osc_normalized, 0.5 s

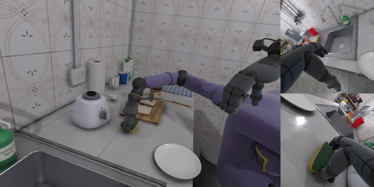R 523 -465 18, 5 -4 -100, 69 72 0, 72, tips 17 -4 105, 26 84 106, 7 84 106. L 449 -61 314, 0 0 -100, -100 0 0, 83, tips 17 11 104, 26 -92 107, 7 -92 107. Camera 817 115 436, -46 -81 -36, -89 45 12

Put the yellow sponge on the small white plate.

[-0.016, -0.012, -0.002, 0.000, 0.000, 0.000, -0.39, 0.000, 0.000, 0.000, 0.000, 0.000, 0.000, 0.000, 0.000, 0.000, 0.000, 0.000, 0.000, 0.000, 0.000, 0.000, -1.00, 0.000, 0.000, 0.000, 0.000, 0.000, 0.000, 0.000, 0.000, 0.000]
